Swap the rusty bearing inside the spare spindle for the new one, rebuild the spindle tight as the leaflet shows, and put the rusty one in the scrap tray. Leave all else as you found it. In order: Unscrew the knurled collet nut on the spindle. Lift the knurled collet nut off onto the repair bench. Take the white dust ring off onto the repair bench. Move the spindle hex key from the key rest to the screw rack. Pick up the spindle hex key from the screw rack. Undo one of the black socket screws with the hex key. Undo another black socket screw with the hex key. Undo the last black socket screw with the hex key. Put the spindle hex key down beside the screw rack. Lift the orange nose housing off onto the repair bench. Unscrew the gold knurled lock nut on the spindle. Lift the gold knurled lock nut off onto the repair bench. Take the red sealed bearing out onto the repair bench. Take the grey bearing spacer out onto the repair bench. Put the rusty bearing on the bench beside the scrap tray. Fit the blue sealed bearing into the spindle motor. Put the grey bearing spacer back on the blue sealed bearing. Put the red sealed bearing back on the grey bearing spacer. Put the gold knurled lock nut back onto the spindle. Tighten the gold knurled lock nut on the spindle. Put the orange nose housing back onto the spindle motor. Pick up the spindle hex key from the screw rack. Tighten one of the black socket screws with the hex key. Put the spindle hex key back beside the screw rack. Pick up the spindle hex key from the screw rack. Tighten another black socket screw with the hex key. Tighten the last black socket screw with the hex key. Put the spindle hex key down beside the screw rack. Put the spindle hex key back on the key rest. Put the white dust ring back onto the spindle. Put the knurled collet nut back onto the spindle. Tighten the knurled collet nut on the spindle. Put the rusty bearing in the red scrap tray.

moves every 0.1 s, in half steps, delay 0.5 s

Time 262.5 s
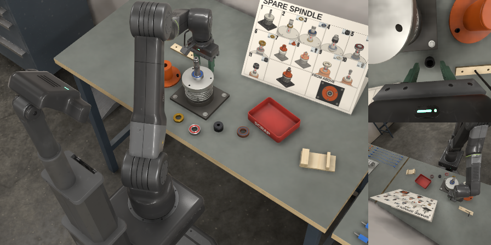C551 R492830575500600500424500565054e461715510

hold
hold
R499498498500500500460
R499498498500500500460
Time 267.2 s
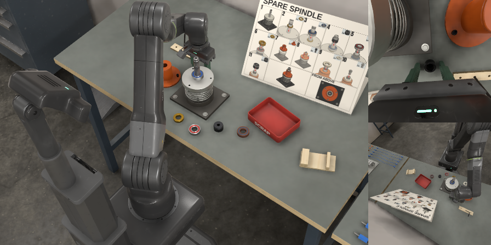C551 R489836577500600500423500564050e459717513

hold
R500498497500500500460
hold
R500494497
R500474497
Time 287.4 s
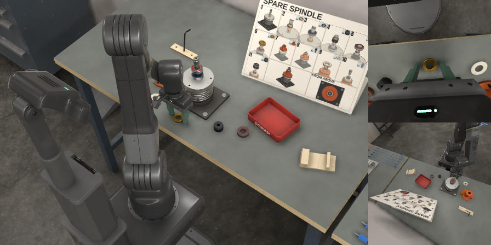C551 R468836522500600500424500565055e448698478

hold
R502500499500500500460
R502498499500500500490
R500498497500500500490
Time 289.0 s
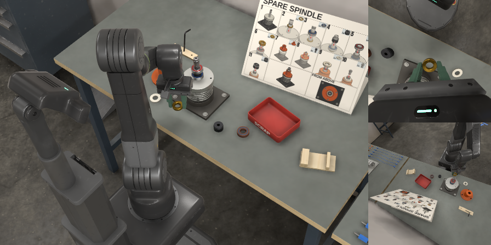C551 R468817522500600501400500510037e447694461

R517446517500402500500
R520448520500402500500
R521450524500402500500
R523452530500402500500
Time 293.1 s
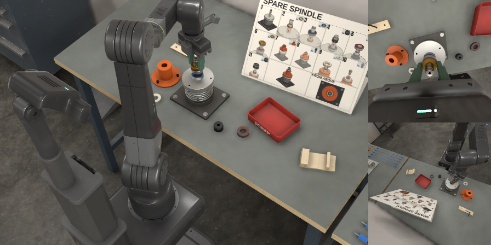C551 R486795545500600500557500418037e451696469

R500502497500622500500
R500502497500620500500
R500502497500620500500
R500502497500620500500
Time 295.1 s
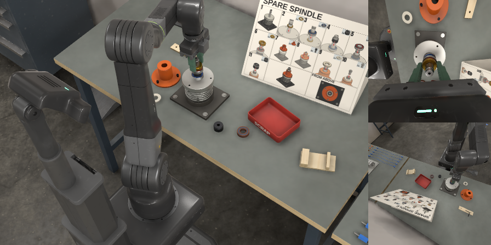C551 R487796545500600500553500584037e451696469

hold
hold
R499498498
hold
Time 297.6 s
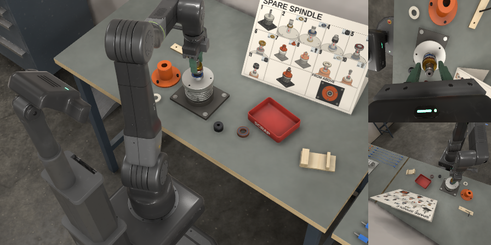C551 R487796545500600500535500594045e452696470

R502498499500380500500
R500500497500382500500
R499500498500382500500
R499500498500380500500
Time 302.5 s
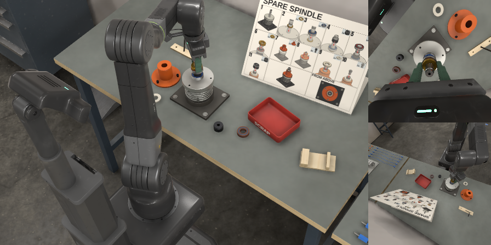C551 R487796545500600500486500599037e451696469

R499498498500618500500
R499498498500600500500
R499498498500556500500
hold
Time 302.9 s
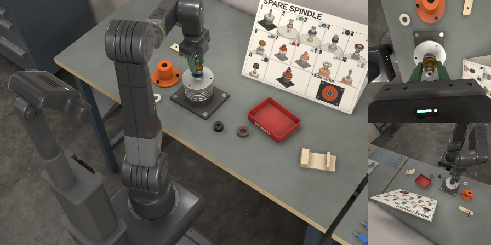C551 R487796545500600500568500573037e451696469

hold
R499498498500500500515
R499498498500500500508
hold
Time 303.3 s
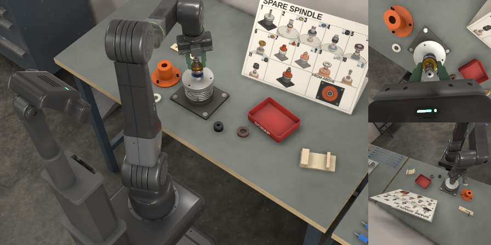C551 R486796545500600500600500505037e451696470

hold
R502500499
hold
R502500499500498500500
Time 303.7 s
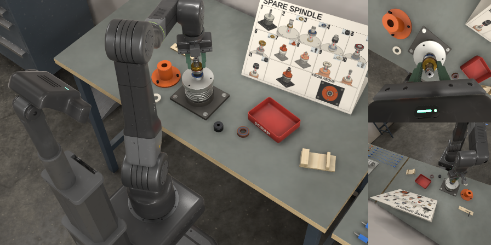C551 R486796545500600500600500502039e451696470

R500498497500460500500
R499498498500414500500
R499498498500388500500
R500500500500382500500
R502500499500380500500
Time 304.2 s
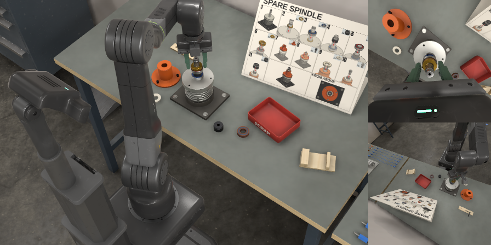C551 R486796545500600500600500502045e452696470

R500500497500380500500
R500498497500382500500
R499498498500382500500
R499500498498380501500
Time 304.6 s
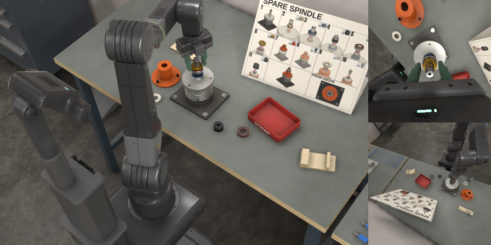C551 R486796545500600500591500542045e451696470

R499500498498380501500
R502500499500382500500
R502498499500382500500
R500498497500380500500
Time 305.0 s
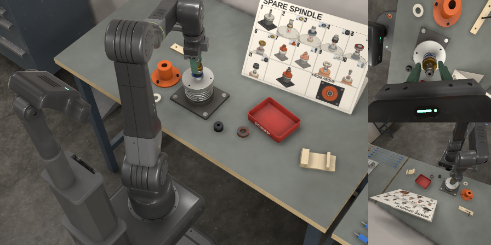C551 R487796545500600500514500599045e451696469

R499498498500380500500
R499500498500382500500
R500500500500382500500
R502500499500380500500
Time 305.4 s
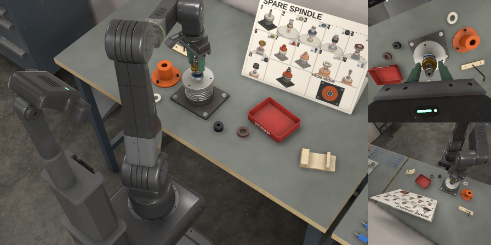C551 R486796545500600500432500573045e452696470

R500498497500380500500
R500498497500382500500
R499498498500382500500
R500500500500380500500
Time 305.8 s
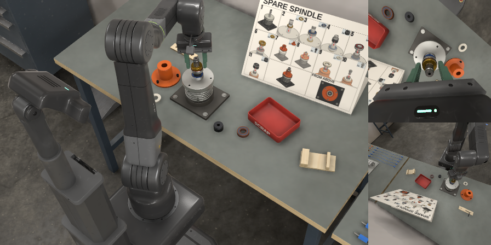C551 R486796545500600500400500493045e451696470

R500500500500380500500
R500500497500382500500
R500498497500382500500
R499498498500380500500
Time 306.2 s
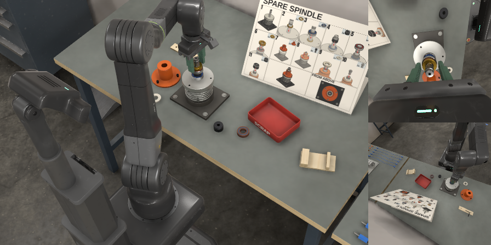C551 R487796545500600500442500418045e452696470

R500498500500384500500
R502500499501422502500
R500500497501468502500
hold
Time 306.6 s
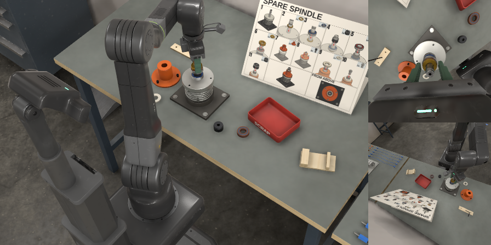C551 R486796545500600500527500404045e452696470

hold
R500498500500500500460
R500498500500500500460
R500500497500500500460
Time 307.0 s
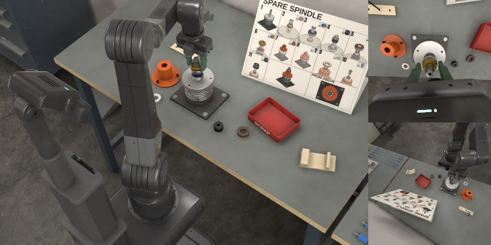C551 R486796545500600500584500446045e452696470

R500500497
R500500497500500500490
R500500497500500500490
R500500497500504500490
R500500497500540500500
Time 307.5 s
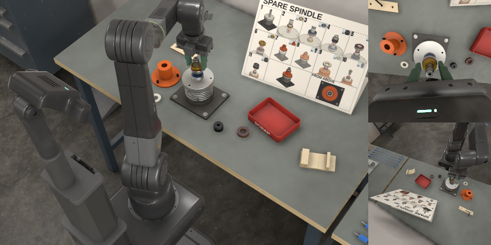C551 R486796545500600500588500452045e452696470

R500500497500586500500
R499500498500612500500
R499500498500618500500
R499500498500620500500
R500500497500620500500
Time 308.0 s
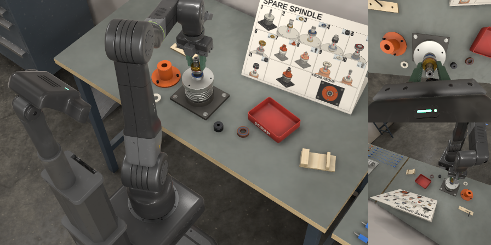C551 R486796545500600500587500451037e452696470

R500500497500620500500
R500500497500620500500
R499500498500618500500
R499500498500618500500
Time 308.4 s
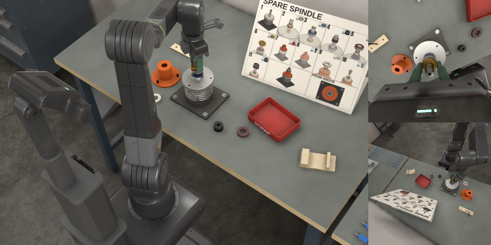C551 R487796545500600500532500405037e452696470

R499500498500620500500
R499500498500620500500
R499500498500618500500
R500500497500618500500
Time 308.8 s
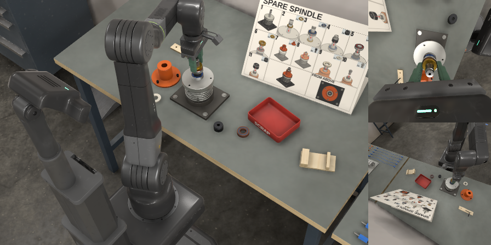C551 R487796545500600500446500416037e452696470

R500500497500620500500
R500500497500620500500
R499500498500620500500
R499500498500620500500
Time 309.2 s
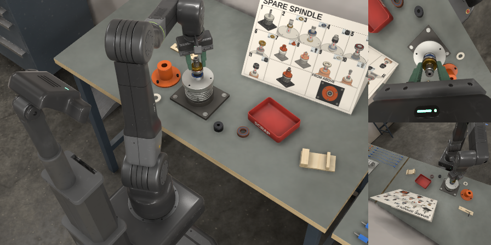C551 R486796545500600500401500488037e451696470

R499500498500618500500
R500500497500618500500
R500500497500620500500
R500500497500620500500
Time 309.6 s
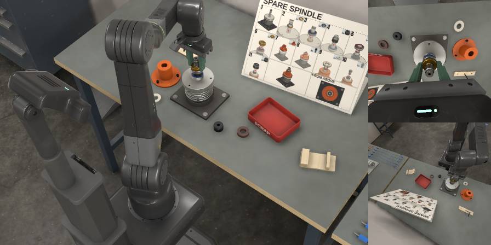C551 R486796545500600500428500570037e451696470

R500500497500620500500
R500500497500620500500
R500500497500618500500
R500500497500616500500
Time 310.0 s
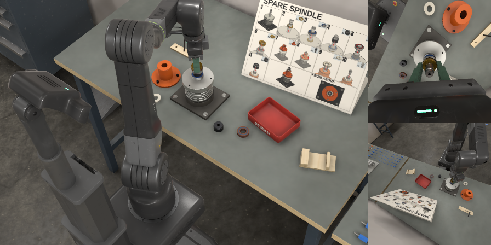C551 R486796545500600500508500600037e452696470

R500500497500580500500
R500500497500532500500
R500500497500506500500
hold
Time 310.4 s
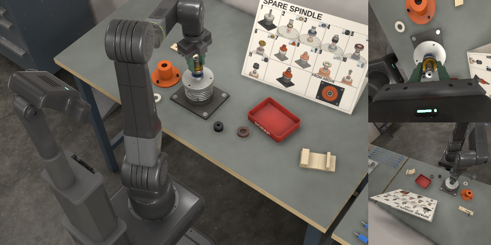C551 R486796545500600500576500565037e452696470

R500500497500500500514
R500500497500500500508
hold
hold
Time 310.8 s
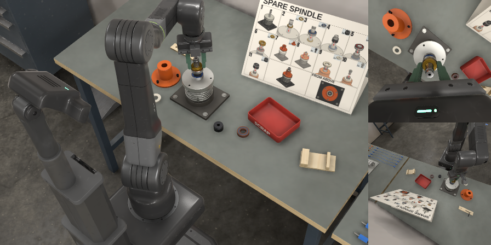C551 R486796545500600500600500502037e452696470

R500498500
hold
R499498498500496500500
R499500498500460500500
R500500500500414500500
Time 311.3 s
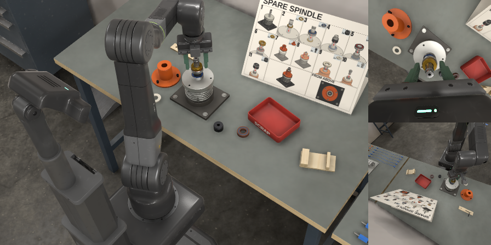C551 R487797544500600500600500502051e452696470

R502500499500388500500
R500498497500382500500
R500498497500380500500
R499498498500380500500
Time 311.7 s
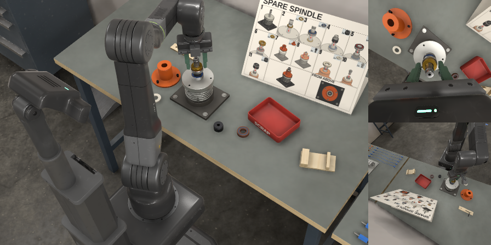C551 R486796545500600500600500507045e452696470

R500500500500380500500
R500500500500380500500
R500500497500380500500
R500498497500380500500
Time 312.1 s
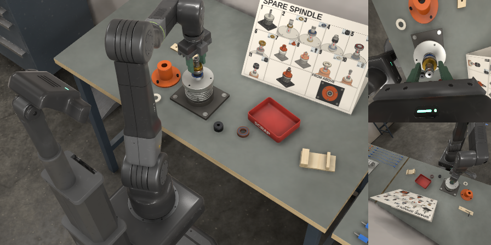C551 R487796545500600500563500577045e452696470

R500498497498382501500
R499500498498384501500
R500500500500420500500
R500498500500468500500
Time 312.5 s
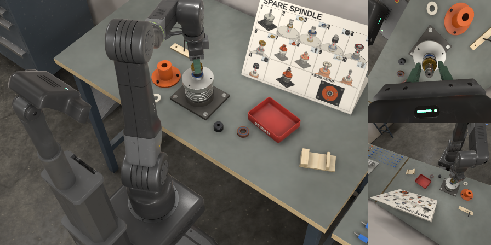C551 R487797545500600500479500598045e452696470

R500498497500494500500
hold
R499500498500500500460
R500500500500500500460
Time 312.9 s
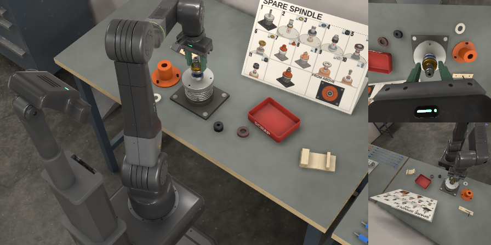C551 R486797545500600500413500549045e452696470

R500500500500500500460
hold
R500498497500500500490
R500498497500500500490
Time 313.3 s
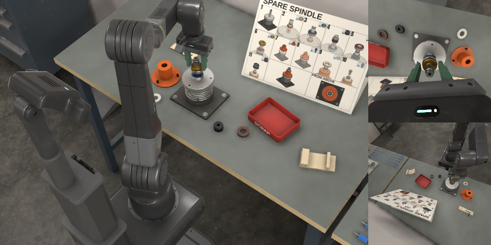C551 R487796544500600500410500543045e452696470

R500498497500504500490
R500498497500538500500
R499498498500582500500
R499498498500606500500
R499498498502612499500
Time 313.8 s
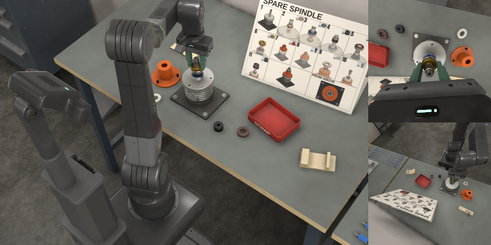C551 R487797545500600500410500543037e452696470

R499498498502612499500
R499498498500612500500
R499498498500612500500
R499498498500610500500
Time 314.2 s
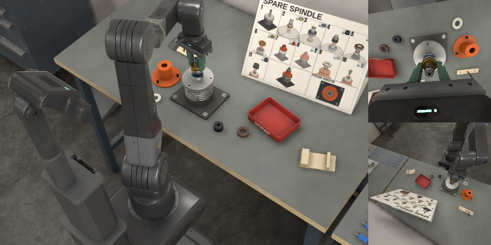C551 R487797545500600500434500575037e452696470

R499498498500598500500
R499498498500582500500
R500498497500574500500
R500498497500570500500
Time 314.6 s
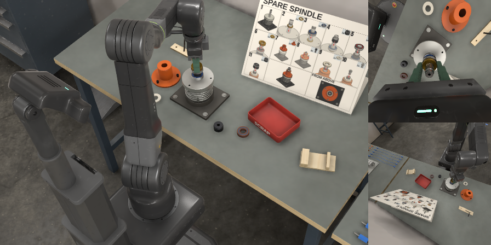C551 R487797545500600500511500599037e452696470

R500500497500570500500
R499500498502570499500
R500500497500570500500
R500498497500568500500
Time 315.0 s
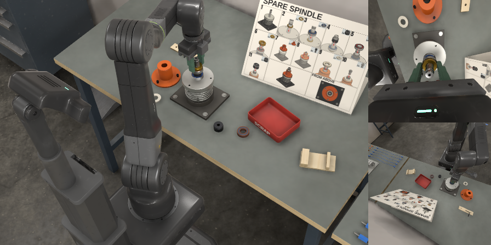C551 R486797545500600500565500576038e452696470

R499498498500548500500
hold
R500500500500506500500
hold
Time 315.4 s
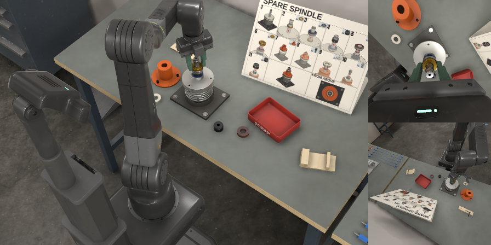C551 R486797545500600500594500535038e452696470

R500500497500504500533
hold
hold
hold
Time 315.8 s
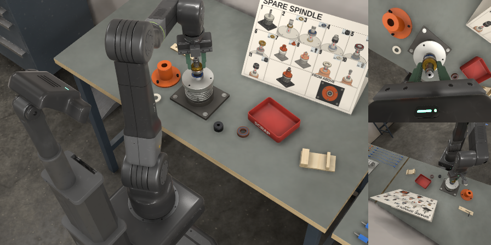C551 R486797545500600500600500504037e452696470

R500498500
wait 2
R500478497
R500452497
R499438498500498500500
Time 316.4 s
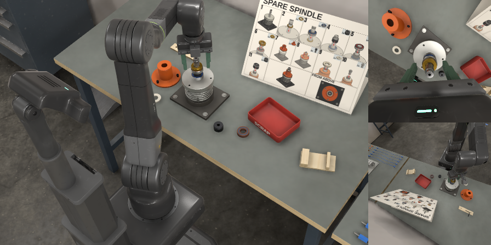C551 R487797544500600500600500503070e452696470

R497440500500496500500
R486458512500480500500
R471484527500458500500
R455510540500434500500
